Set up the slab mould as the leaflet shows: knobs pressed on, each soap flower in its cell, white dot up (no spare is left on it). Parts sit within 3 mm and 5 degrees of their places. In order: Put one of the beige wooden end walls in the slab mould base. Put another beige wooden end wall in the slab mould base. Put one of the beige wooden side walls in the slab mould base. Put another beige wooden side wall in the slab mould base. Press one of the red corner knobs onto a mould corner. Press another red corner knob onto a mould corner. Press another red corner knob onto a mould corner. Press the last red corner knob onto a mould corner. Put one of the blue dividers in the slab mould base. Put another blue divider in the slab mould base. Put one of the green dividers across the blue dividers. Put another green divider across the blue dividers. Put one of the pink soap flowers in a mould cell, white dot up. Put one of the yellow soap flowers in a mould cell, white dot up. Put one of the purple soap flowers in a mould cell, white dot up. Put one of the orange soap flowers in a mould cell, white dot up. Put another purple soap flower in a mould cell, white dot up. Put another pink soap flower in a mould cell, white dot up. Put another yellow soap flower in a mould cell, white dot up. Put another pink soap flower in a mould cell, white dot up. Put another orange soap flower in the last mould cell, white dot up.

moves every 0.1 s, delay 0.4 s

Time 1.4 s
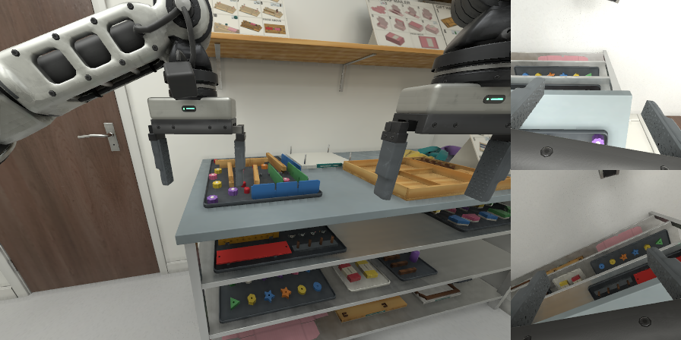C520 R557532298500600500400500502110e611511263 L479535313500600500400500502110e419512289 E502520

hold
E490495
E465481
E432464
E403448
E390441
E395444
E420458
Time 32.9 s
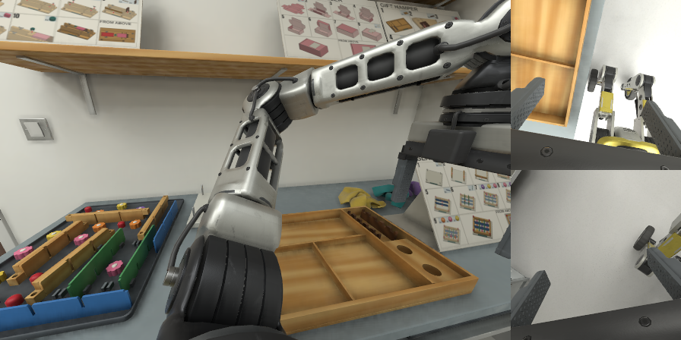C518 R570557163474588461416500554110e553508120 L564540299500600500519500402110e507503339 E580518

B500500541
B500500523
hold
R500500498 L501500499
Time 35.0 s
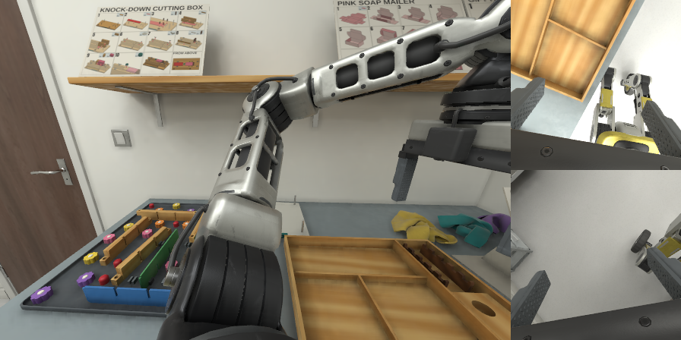C518 R570557163474588461416500554110e553508120 L564541299500600499519500402110e506503339 E580518

L499503510
L498507521e495517513
L497511532e493525517
L496512538
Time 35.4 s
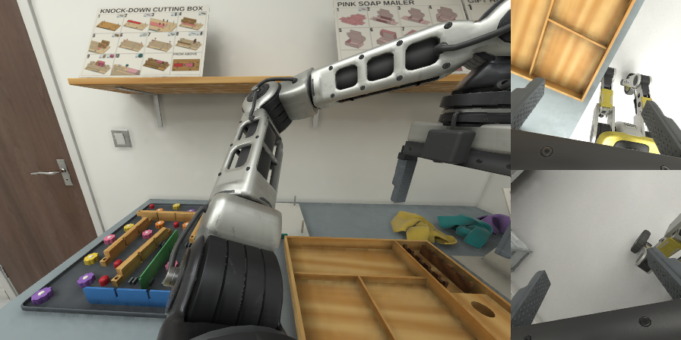C518 R570557163474588461416500554110e553508120 L564541300500600500519500402110e506503339 E580518

L496513540
L496515541
L496515542
L495514543
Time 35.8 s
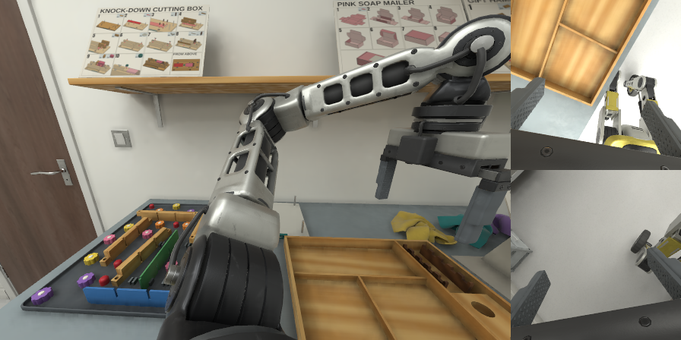C518 R570557163474588461416500554110e553508119 L563544312500600499519499402110e503512345 E580518

L495513542
L496514542
L497514542501501500500
L497515542
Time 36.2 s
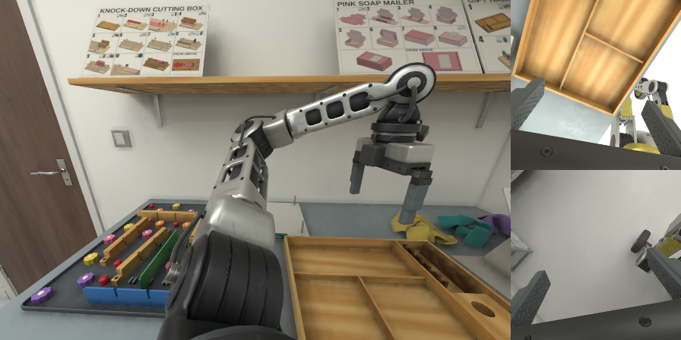C518 R570557163474588461416500554110e553508120 L560552333500600499519499402110e497523350 E580518

L496515542
L496515542
L496514542
L496514541
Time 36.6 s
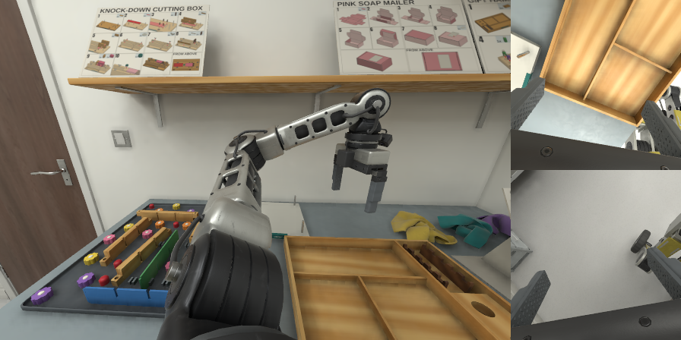C518 R570557163474588461416500554110e553508120 L559557349500600499518499402110e493531352 E580518

L495514541
L495514541
L496515542
L496514541
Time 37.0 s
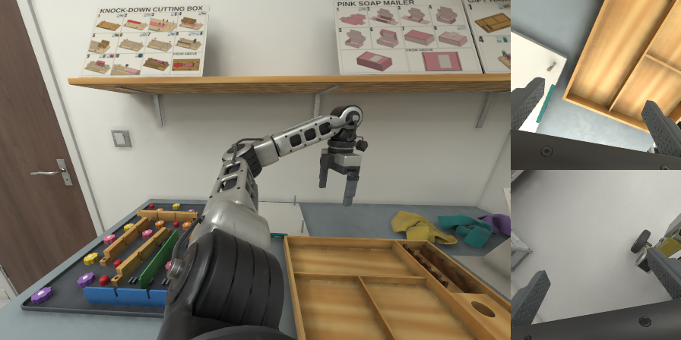C518 R570557163474588461416500554110e553508120 L557564367500600499518499402110e491535353 E580518

L497513538
L498511533501500499500
L499507525
L499505517
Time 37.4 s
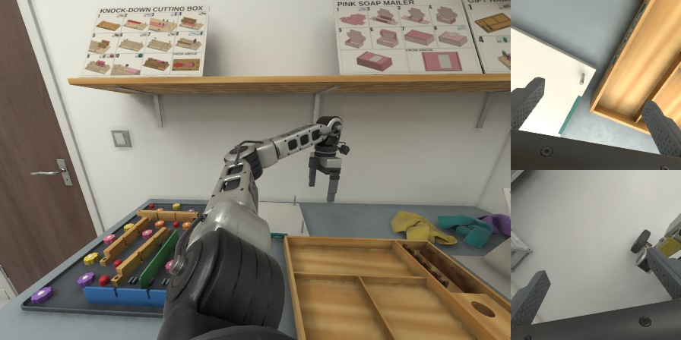C518 R570557163475588461416500554110e553508120 L554571387499600499518499402110e493535353 E580518

L500502509
hold
L501500500
hold
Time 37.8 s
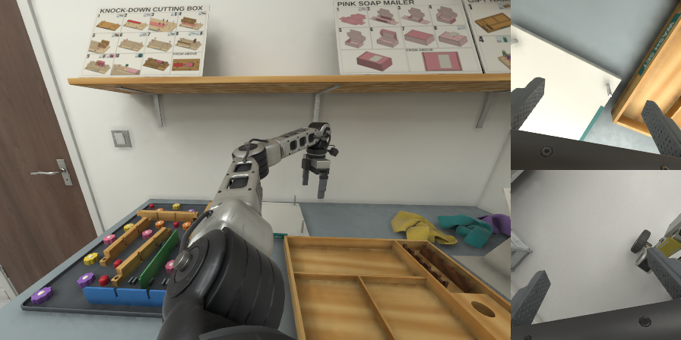C518 R570557163475588461416500554110e553508120 L553574397500600499518499402110e498534353 E580518

hold
hold
L497500503500496499497
L493500505501492497492
L489499508501488495500
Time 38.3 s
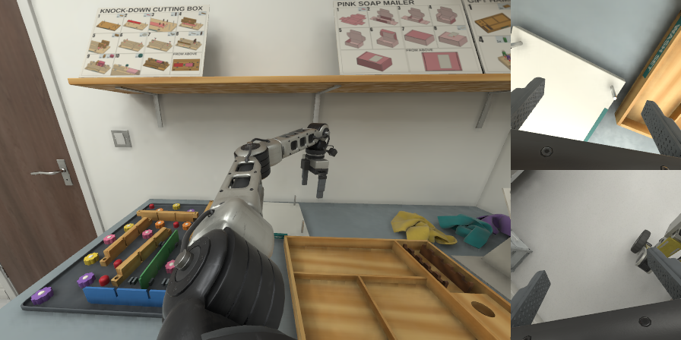C518 R570557163474588461416500554110e553508120 L553574398500600500518500402110e498534353 E580518

L486499510502485495496
L485500511502484495500
L485500512502484494495
L485500512503484494500
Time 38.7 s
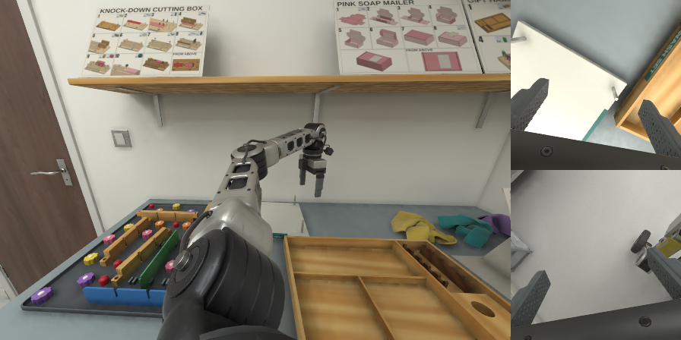C518 R570557163474588461416500554110e553508120 L549574400505600502531500405098e494536353 E580518

L484500512503484495495
L484500512503484495500
L484500512504483496495
L484500513504484496500
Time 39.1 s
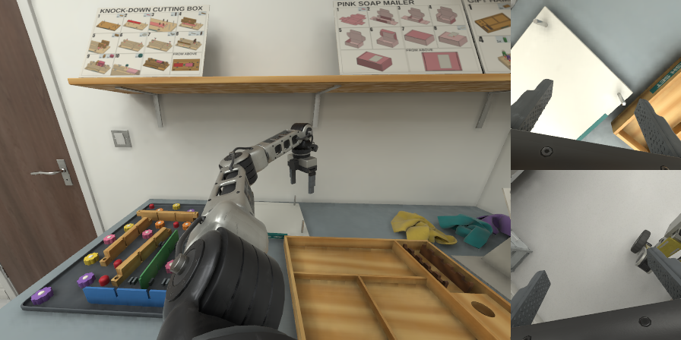C518 R570557163474588461416500554110e553508120 L543574405512599507551500414093e487542354 E580518

L484499513504484496496
L485500512504485496500
L488500510504487497500
L491500507503490498500
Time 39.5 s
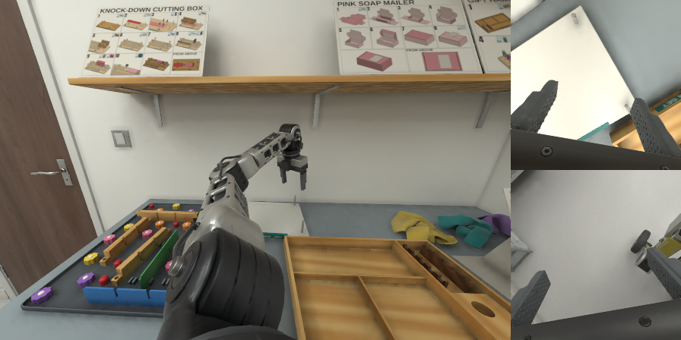C518 R570557163474588461416500554110e553508120 L535574411516597517573500431079e481548353 E580518

L493500505503493499500
L496500503
L499500501500499500503
L500500500
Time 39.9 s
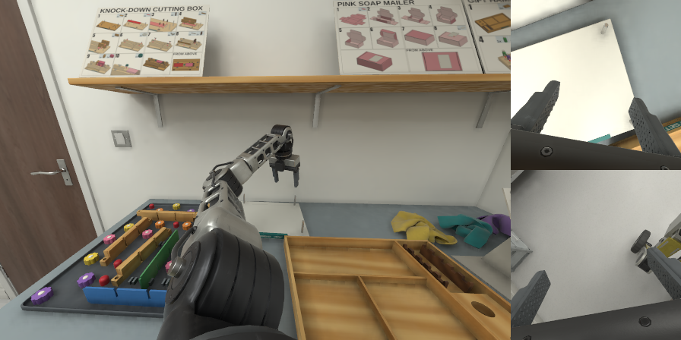C518 R570557163474588461416500554110e553508120 L530574415517595525584500446079e478552352 E580518

L500500500500500500495
hold
hold
L490502499500497500497e497510498
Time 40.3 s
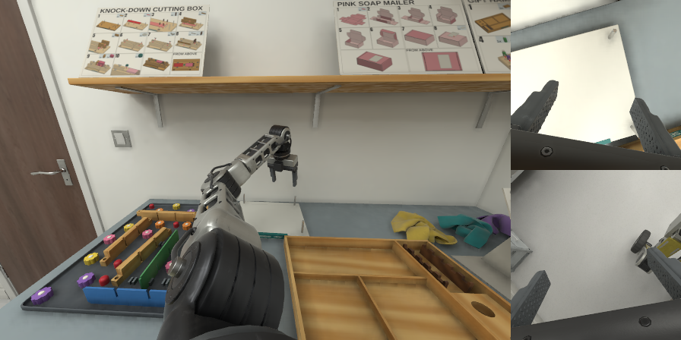C518 R570557163474588461416500554110e553508120 L530574415516595526585500448082e477552352 E580518

L479503499500494500491
L469504498501490500500
L462504498501488500494
L458504498501487499500e479516491
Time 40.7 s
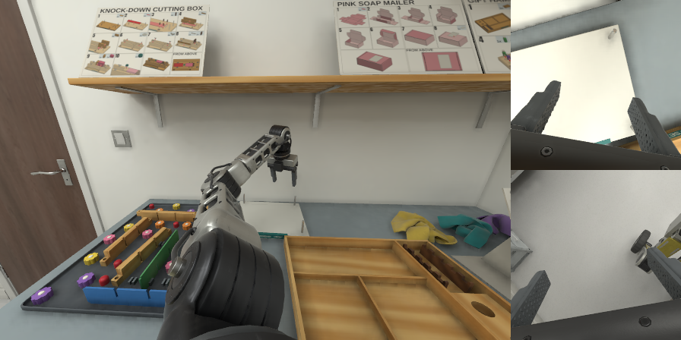C518 R570557163474588461416500554110e553508120 L528574415516595527586500449074e476554352 E580518

L457505497500486500494e476511489
L457505497500486500500e475507489
L458504498501486500496e474504488
L462504498501488500500e475500488
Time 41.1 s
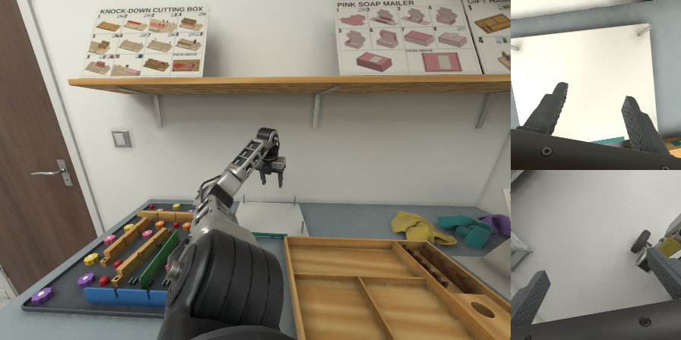C518 R570557163474588461416499554110e553508120 L510576414511594531594499467056e469562348 E580518

L467503498501490500500e477496488
L475503498500492501500e482495490
L483502499500494501500e486495492
L491501500500497500500e492497496
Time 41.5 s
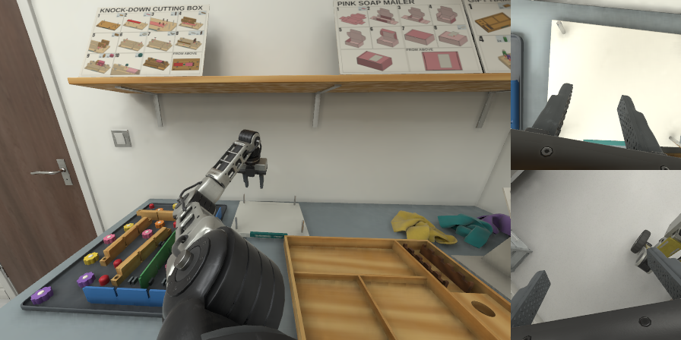C518 R570556163474588461416500554110e553508120 L494577413506594533599499484052e458564343 E580518

L497501500500499500503
L500500500
L501500500500500500495
L500500500
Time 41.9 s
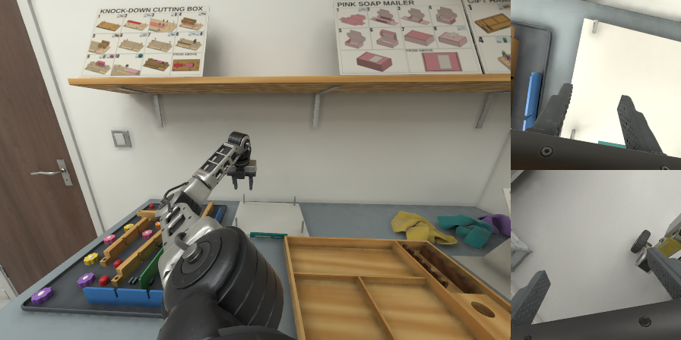C518 R570556163474588461416500554110e553508120 L486578412503594534600500493052e452562340 E580518

L500500500
hold
hold
L489500498e492498495
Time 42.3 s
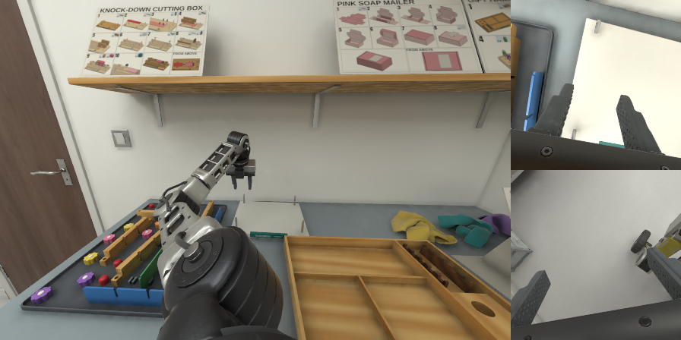C518 R570556163475588461416500554110e553508120 L486578412503594534600500493050e452562340 E580518

L477500495e483494489
L465499492499499500500e477491484
L458499490498499500500e474488480
L455499490e474490478
L453499489499499500500e478495479
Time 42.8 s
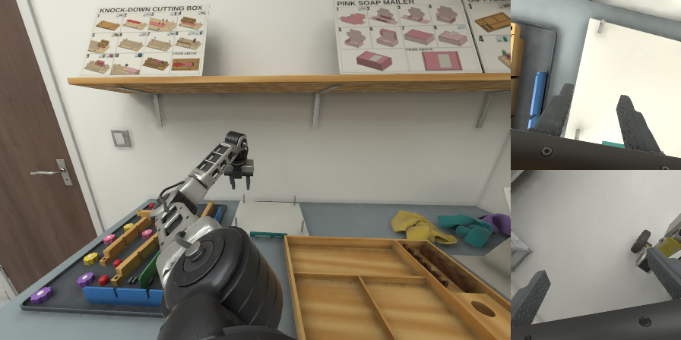C518 R570557163474588461416500554110e553508120 L481579411502594534600500493050e448561337 E580518

L453498489499499500500e483499482
L454498490498500500500e486499483
L454499490e488498485
L454499490499499501500e489498486
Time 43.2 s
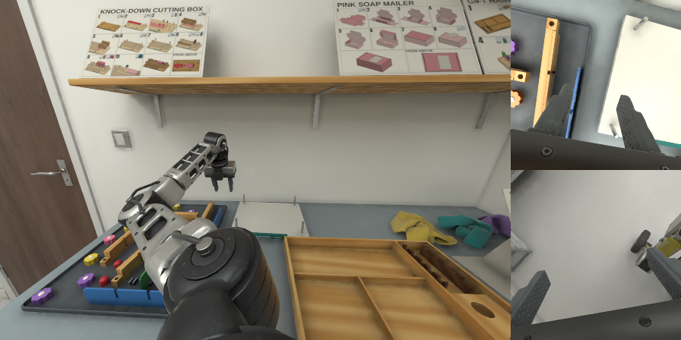C518 R570557163474588461416500554110e553509120 L459578406502595532600500495050e438558328 E580518

L454499490499499501500e490496487
L455499491498499500500e492494489
L459499492e495496493
L464499492499499500500e497499495
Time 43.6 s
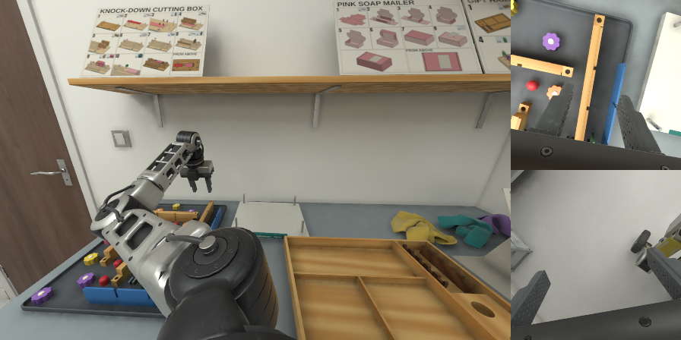C518 R570557163474588461416500554110e553508120 L439577401501595530600500495050e432557321 E580518

L472499493499499501500e498498496
L480500495
L489500498
hold
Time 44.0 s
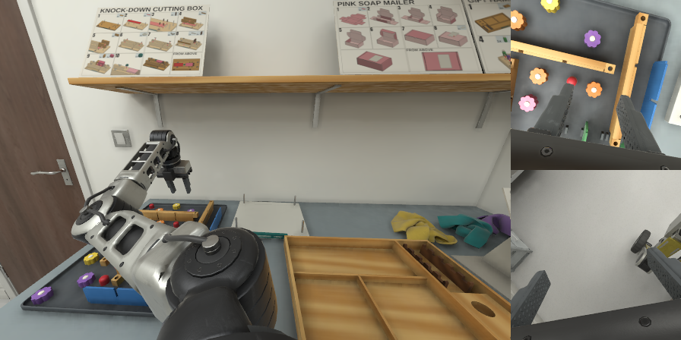C518 R570556163475588461416500554110e553508120 L424577398502596528600499496050e430555317 E580518

hold
hold
hold
L493503495498500500500
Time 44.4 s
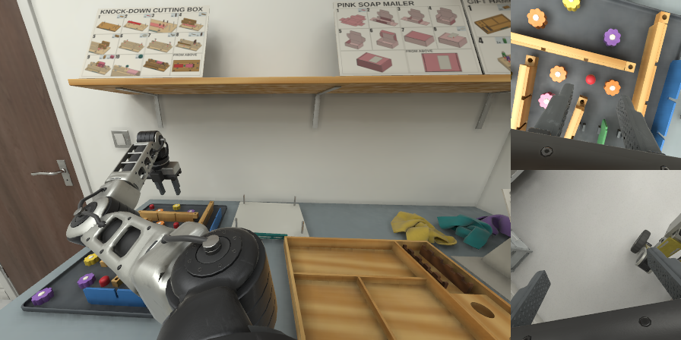C518 R570557163474588461416500554110e553509120 L418577396501596528600500497050e429555317 E580518

L485506489496500500500
L477510483494500500500
L472512479493500500500
L469512478492500500500
L468512477492500501500
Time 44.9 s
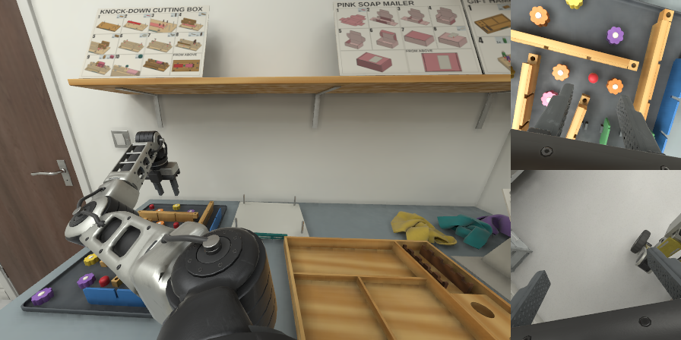C518 R570557163474588461416500554110e553509120 L414579393501597524600500497050e429554316 E580518

L469512477492500501500
L470512478492500501500
L473511481493500500500
L477508483494500500500
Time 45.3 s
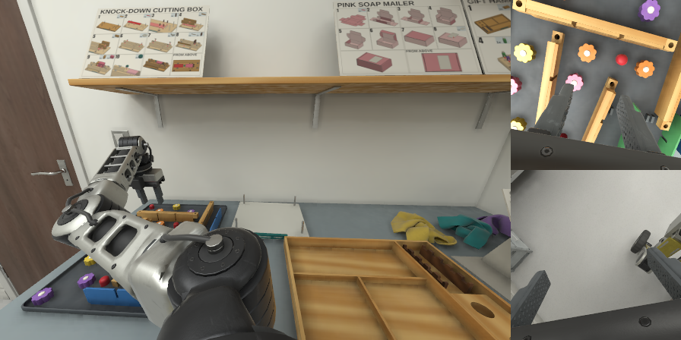C518 R570557163474588461416500554110e553509119 L402584384501599514600500497050e427552313 E580518

L482506487496500501500
L486505490497500501500
L492503495
L498501499
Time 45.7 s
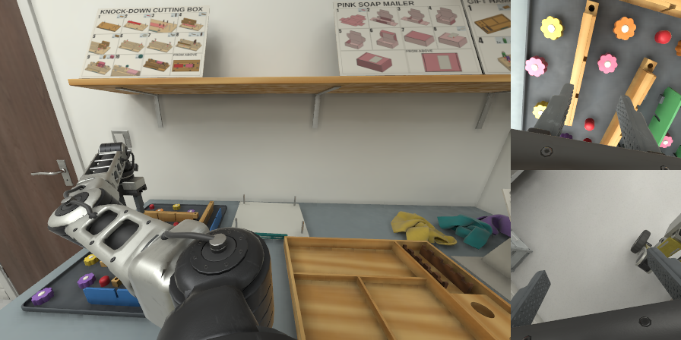C518 R570557163474588461416500554110e553509119 L389589375501600502600499497050e427549314 E580518

hold
hold
L499506501502500500486
L499513503504500500500
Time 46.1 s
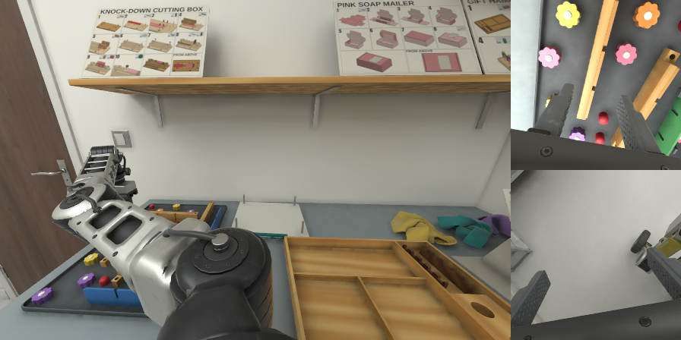C518 R570557163474588461416500554110e553509119 L386590373500600500600500497050e428548315 E580518

L499520505506501500500e497520494
L498524506507501500500e501530496
L498525505507500499500e504532499
L499525504505500499500e506529500
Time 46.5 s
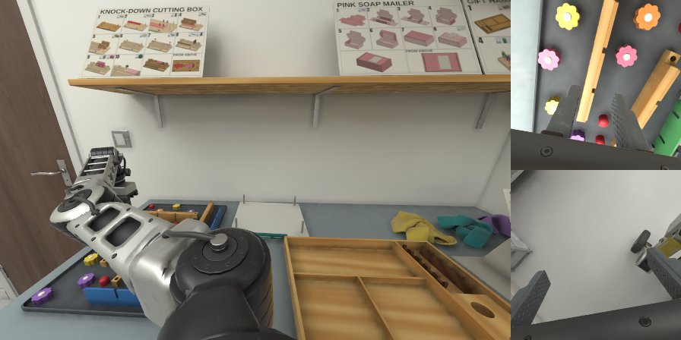C518 R570557163474588461416500554110e553509120 L386594374500600504600500496036e427550314 E580518

L499523503503500500500e505521501
L500520502e504514500
L500515501e503508500
L500511500e502506500
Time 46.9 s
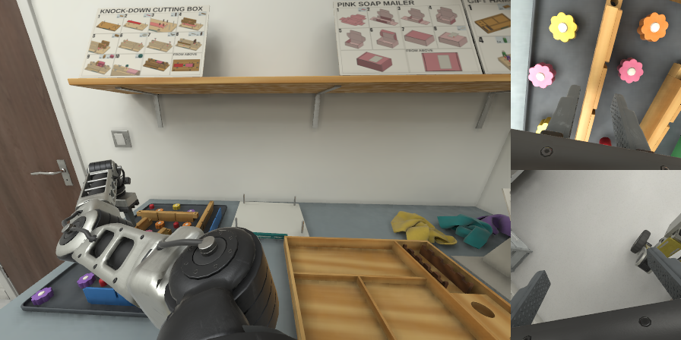C518 R570556163474588461416500554110e553508120 L385604376501599513600499496036e428562313 E580518

L500506500e502504500
Le501501499
hold
hold
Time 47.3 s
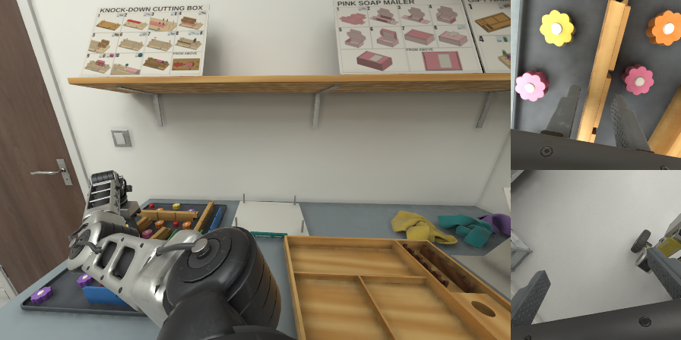C518 R570556163474588461416500554110e553508120 L385609376501599514600500496036e430566313 E580518

L500500500500500500496
hold
L500500499500500500496
hold
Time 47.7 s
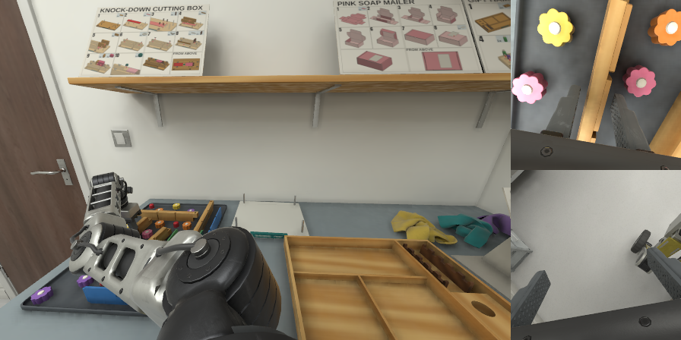C518 R570556163475588461416500554110e553508120 L385610376501599514600500496036e430566313 E580518

L500500500500500500496
hold
L500500500500500500496
L500500500
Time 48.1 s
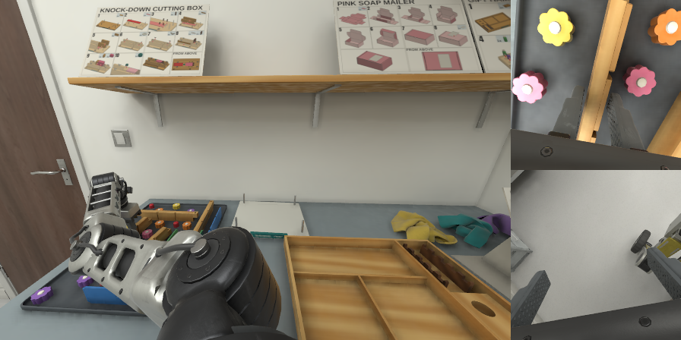C518 R570556163474588461416500554110e553508120 L385610376501599514600500496028e430567313 E580518

L500500500500500500496
hold
L500500500500500500496
hold
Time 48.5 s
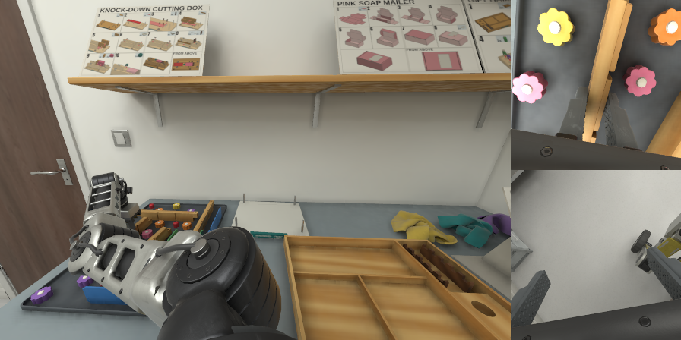C518 R570556163474588461416500554110e553508120 L385610376501599514600500496018e430567313 E580518

L500500500500500500496
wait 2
L500488500
L500475501
L500463500
L503459501
L516465506
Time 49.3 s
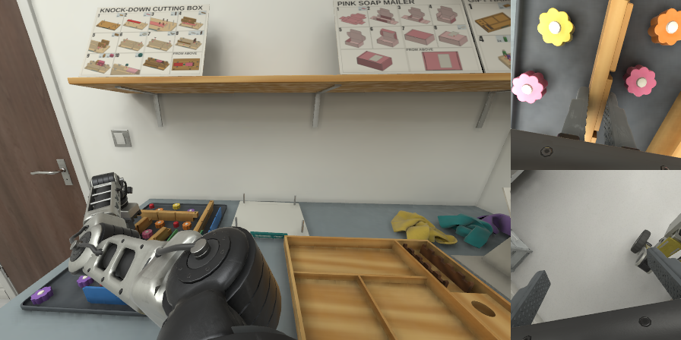C518 R570556163475588461416500554110e553508119 L385608376501599514600500496017e429566313 E580518

L530476512500501500500
L539488515e506513505
L543497516e509517508
L544501517e510516509
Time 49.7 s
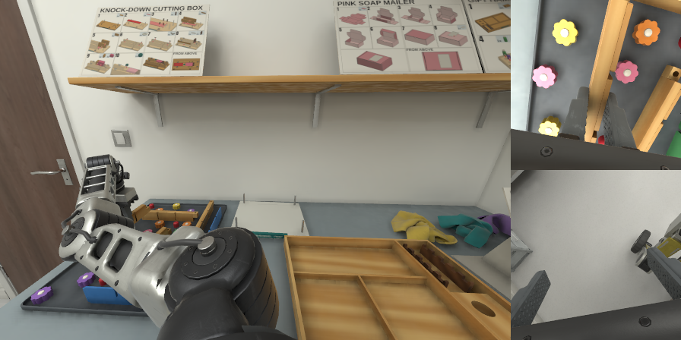C518 R570556163475588461416500554110e553508120 L390591378500599514600500496017e428559313 E580518

L544501517e511514511
L545501517
L545501517
L545500517
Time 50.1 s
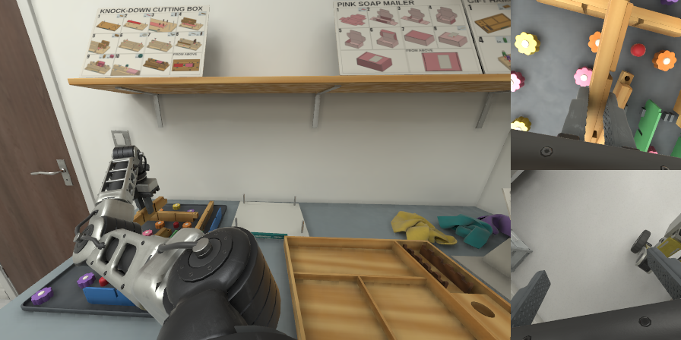C518 R570557163475588461416500554110e553508120 L406590384500599514600500495017e431566316 E580518

L545499517e505496510
L544499517500501499500e500486507
L543499516e500481508
L544499517e502479510
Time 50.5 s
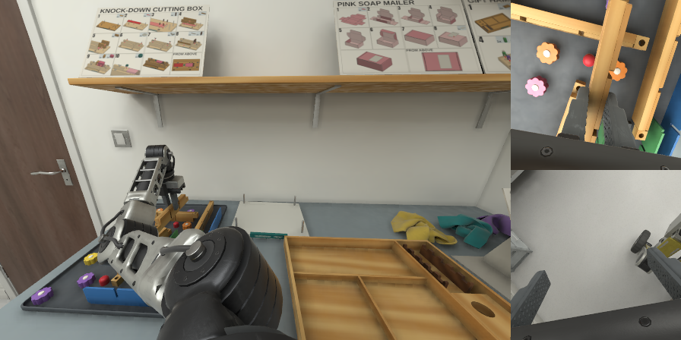C518 R570557163474588461416500554110e553508120 L426590392500599514600500495017e436570321 E580518

L544500517e504477513
L544500517e509480516
L545500516e516488519
L545500516e521494521
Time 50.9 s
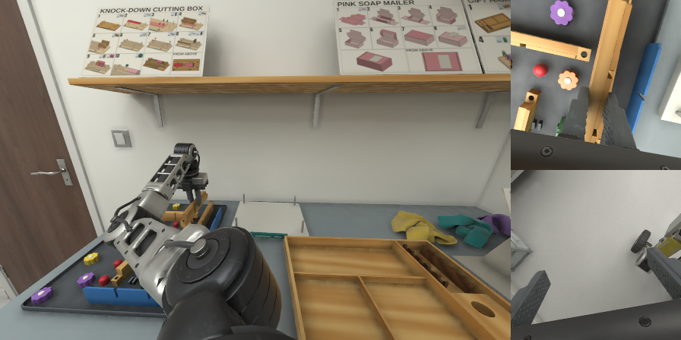C518 R570557163475588461416500554110e553508120 L445590400501599514600500494017e437562325 E580518

L544500517500501500500e523496521
L540500515e523496520
L535499513e521496516
L528499510
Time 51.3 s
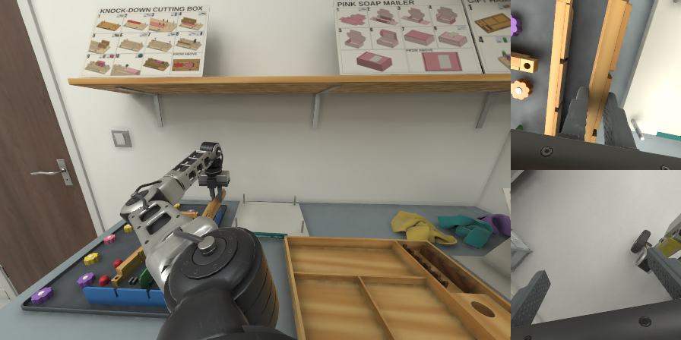C518 R570557163474588461416500554110e553508119 L467591408501599514600500494017e443557334 E580518

L520500507
L510500504
hold
hold
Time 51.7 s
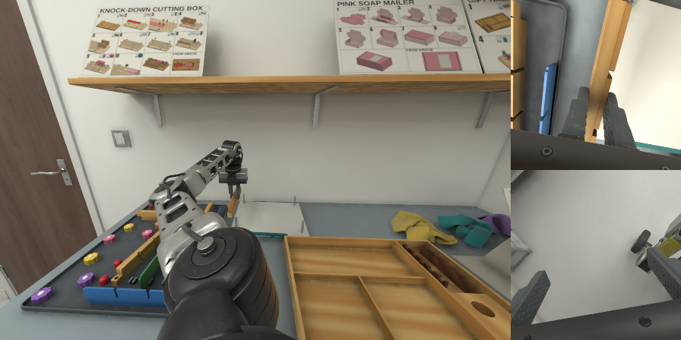C518 R570556163474588461416500554110e553508120 L481590413501599513600500493017e452554341 E580518

hold
L500501500501500500500
L500503500
L499506500
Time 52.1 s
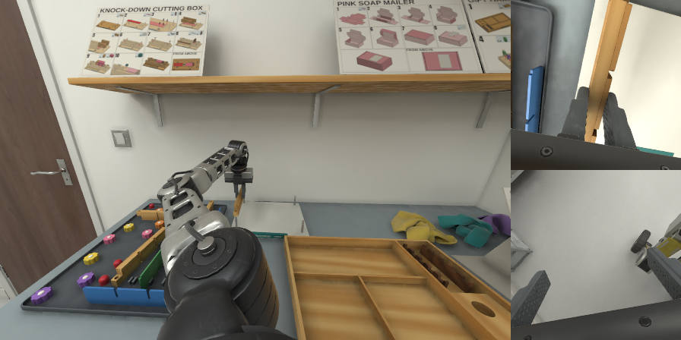C518 R570556163475588461416500554110e553508120 L483590414501599514600500494017e454553343 E580518

L499507500
L500507500
L500507500
L500507500
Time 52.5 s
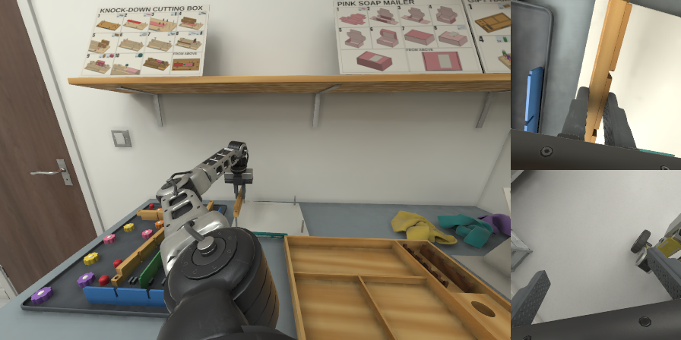C518 R570556163474588461416500554110e553508120 L483592414501599514600500494017e453554342 E580518

L500507500
L500506500
L500505500
L500504500
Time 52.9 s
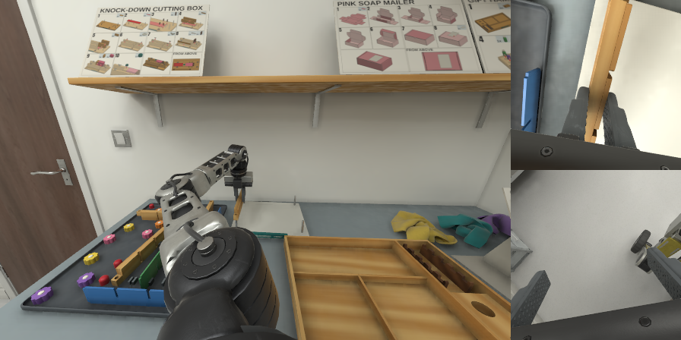C518 R570556163474588461416500554110e553508120 L483595414501599514600500493017e453554342 E580518

L500503500
hold
hold
L500500500
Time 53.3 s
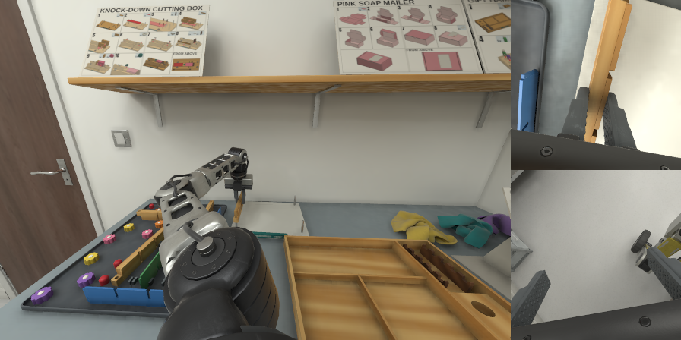C518 R570556163474588461416500554110e553508120 L483597414501599514600500493017e453555341 E580518

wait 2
L500503500
L500506500
L500509500
L500511500e500506499
L500511500
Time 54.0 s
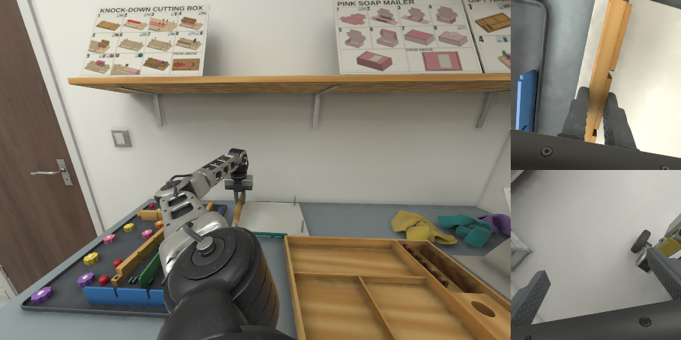C518 R570556163474588461416500554110e553508120 L483598414501599514600500493017e452555341 E580518

L500510500
L500508500
L500505500
L500502500
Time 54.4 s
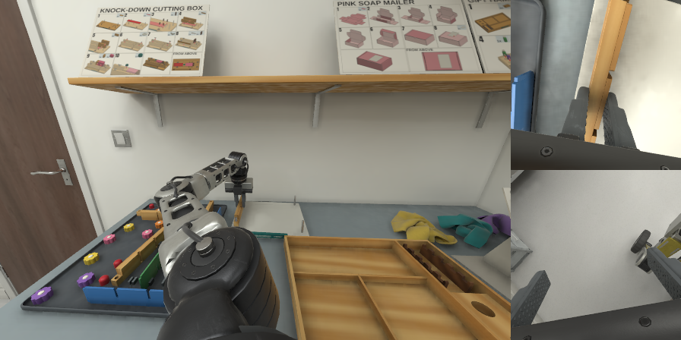C518 R570556163474588461416500554110e553508120 L483602414501599514600500493017e452557341 E580518

hold
hold
L500500500501500500519
hold
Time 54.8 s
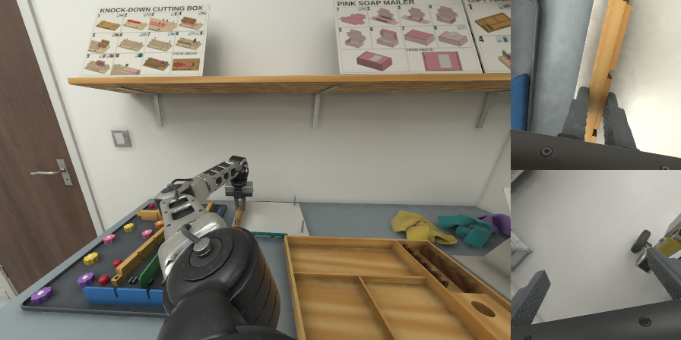C518 R570556163474588461416500554110e553508120 L483605414501599514600500494017e452557341 E580518

hold
hold
hold
hold
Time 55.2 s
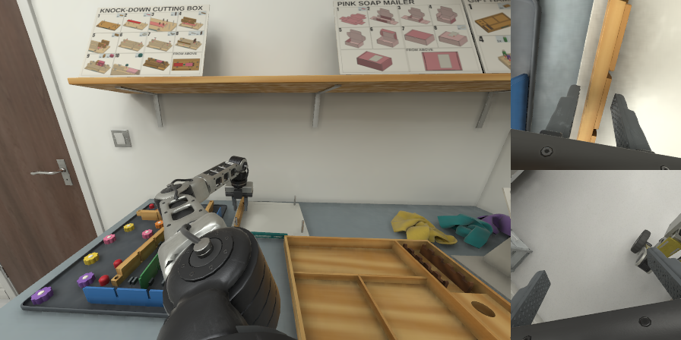C518 R570556163474588461416500554110e553508120 L483605414501599515600500494036e452557341 E580518

L500490500
L500477500
L499467499500498500500
L496463497499495500500e503493503
L491470495499490500500e500497500
L487481493499485500500
